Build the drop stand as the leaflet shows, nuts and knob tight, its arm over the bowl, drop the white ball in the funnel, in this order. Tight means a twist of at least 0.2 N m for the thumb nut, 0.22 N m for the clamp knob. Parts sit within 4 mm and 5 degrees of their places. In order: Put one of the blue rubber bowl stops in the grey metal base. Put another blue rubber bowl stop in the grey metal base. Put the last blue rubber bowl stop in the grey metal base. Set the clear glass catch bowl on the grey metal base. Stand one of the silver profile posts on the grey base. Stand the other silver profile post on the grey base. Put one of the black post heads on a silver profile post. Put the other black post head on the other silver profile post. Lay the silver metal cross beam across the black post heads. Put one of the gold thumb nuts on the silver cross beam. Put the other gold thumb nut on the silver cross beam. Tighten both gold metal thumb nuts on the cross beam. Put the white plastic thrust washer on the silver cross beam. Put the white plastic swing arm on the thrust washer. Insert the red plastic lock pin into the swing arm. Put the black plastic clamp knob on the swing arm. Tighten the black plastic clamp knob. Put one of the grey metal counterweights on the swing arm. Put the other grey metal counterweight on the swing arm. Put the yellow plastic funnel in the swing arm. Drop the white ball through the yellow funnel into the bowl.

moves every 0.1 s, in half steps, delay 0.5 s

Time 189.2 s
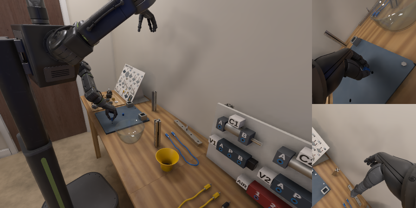C526 R485501492500600500570500572080t513490603i518589604m503589605r489590602l476588586e483473402 L427636474500600500404500470006t512470604i520453606m505451605r492465547l482465543e368565528

L496502501497500497500
L494506501493500494500
L494510501493500492500
L496514501493500494500
L498514502
L498514500
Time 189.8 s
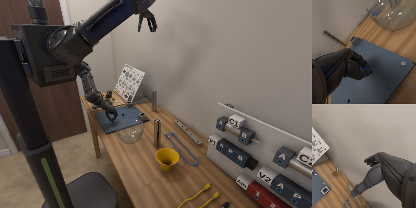C526 R485501492500600500570500572080t513490603i518589604m503589605r489590602l476588586e483473402 L428637474500600500404500471006t512470604i520453606m505451605r492465547l482465543e368565527

L498514500
L498514500
L498512500
L498510500
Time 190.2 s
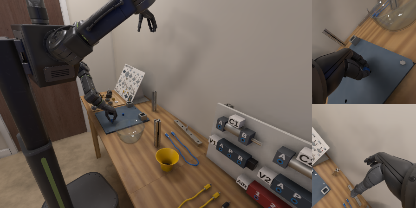C526 R485501492500600500570500572080t513490603i518589604m503589605r489590602l476588586e483473402 L427638474503600497404502471006t512470604i520453606m505451605r492465547l482465543e365566528

L498510502i499507497m500504499r499499500
hold
L498502502
L498498500e505496503
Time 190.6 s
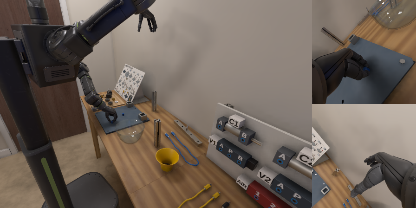C526 R485501492500600500570500572080t513490603i518589604m503589605r489590602l476588586e483473402 L427641474503600495404502471006t512470604i520453606m505451604r492465547l482465543e365567527

L498494500e505494503
L498492500e505494503
hold
hold
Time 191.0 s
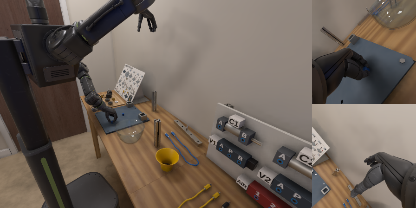C526 R485501492500600500570500572080t513490603i518589604m503589605r489590602l476588586e483473402 L427642474504600495404502471006t512470604i520453605m505451604r491464547l482465543e364567527

hold
R495514493500498502500t500502501i500498501m500497500r500497500l500498501e499498494 Lt501492497i499505498m500503498
R494532489497498503500t500508501i500492501m500492500r500492500l500494503e497496485 Lt500497499i500502499m500501499
R495564476495496505500t500511501i500488501m500488500r500488500l500492504e496494472 L498488500t500501500i500499500m500499500
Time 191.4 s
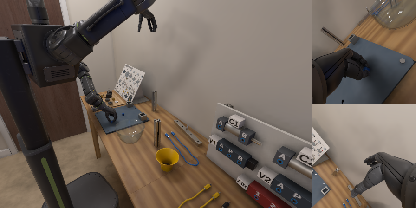C526 R485501492500600500570500572080t513490603i518589604m503589605r489590602l476588586e483473402 L427641474503600495404502471006t512471604i520453605m505451605r491464547l482465543e365567527

R496592464490494506500t500512500i500488500m500488500r500488500e498496465 L496480501t500501500i500499500m500499500
R496616454488492510500t500511500i500489500m500488500r500488500l501494503e506510462 L492464508t500502500i499498500m500498500
R495630450487490512500t500512500i500489500m500488500r500488500l501491502e518532465 L483450521t500502500i500498500m500498500
R492636451487490513500t500514500i500488500m500488500r500488500l500489502 L471440547502502500500t500505500i500493500m500494500r500500501l500500501
R490640451487490513500t500512500i500489500m500488500r500489500l500488500 L460438571502506500500t500508500i500490500m500492500r500500503l501502502
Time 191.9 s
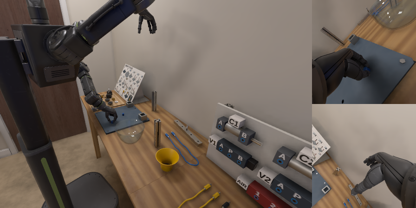C526 R485504491499600499569502572076t513495604i518583606m503584605r490584602l476584588e483473401 L427641474503600496404502471008t513471604i521452605m505450605r491464547l482465543e365567527

R490640453485490511500t500505500i500498500m500499500r500495500l499493499 L450444598r500501503l501502504e425420570
R489640455485490511500t501517496i500492498m500496499r500496500l500494498 L443452612500508500500r500502505l500501502e410410566
R488640454485490511500t500502500i500497500m500497500l500506499 L437456619500506502500r500500503l500500502e399404558
R488642452485490511500t500506498i500494499m500496499l500501500e530578492 L435458619502508502500r500499503e392406546
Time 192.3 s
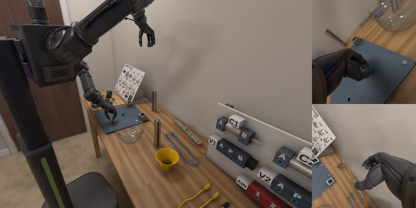C526 R484523484494600493566509575046t513509605i518568606m503569605r490568602l477573592e484474395 L426635476504600496404502471013t512474605i520450605m505448605r491464547l482465543e364564530

R486642452486490509500t502516494i500489497m500493498l500497500e528586492 L431458618502506502500r500500502e386406532
R486642450486490509500t500496501i500501500m500499500e526596491 L426458615502508502500r500500502l500500501e381408519
R488640450486490509500m500501501 L420458612l500500501e371420500
R489638448485490511500i500507502e515580495 L414458610502506500500r500500501l500500501e366426485
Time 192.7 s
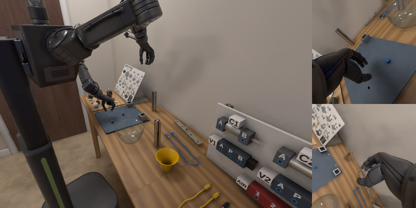C526 R483546476488598484560520577023t513524603i518559605m503561605r490560602l477562592e488484391 L418626491504600496403502474028t512481604i520440605m505440605r491466552l482467546e353553540

R490636451486490509500e511574498 L412458610502506500500l501500501e366436469
R490636451486490509500e508580500 L410456611502508502500r500501501l501500501e372442458
R492636453486490509500e507574508 L410454611502508502500l501500501e384450450
R492634453486490509500e503570513 L409454609502508500500l500500501e392462442
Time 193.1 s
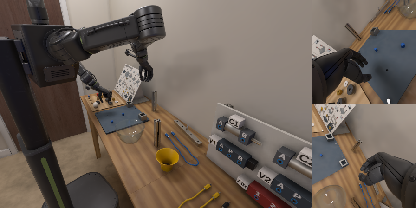C526 R481569468483595475554530579014t514529602i518554604m503556604r490559602l477561592e493497390 L407619511502600497402501479028t512481604i520440605m505440605r491465554l481467547e335538547

R493628458488492508500e500574508 L408456603
R494616462489492506500 L405460596502506500500
R496590471 L400460591502506500500
R500560482 L399464588502508500500
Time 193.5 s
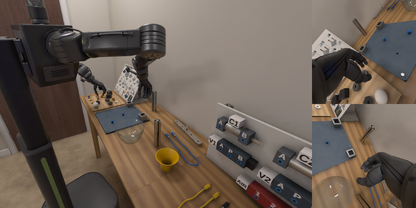C526 R479592460480592466548539579026t513520604i518558605m503558605r490559602l477561592e495509389 L393612529501600497402501482028t512481605i520440605m505440605r491466555l482467549e312527543

R500530490 L403482585500508500500
R499512496500500500500 L412504583500510500500
L426540578502510500500
L437570574502508500500
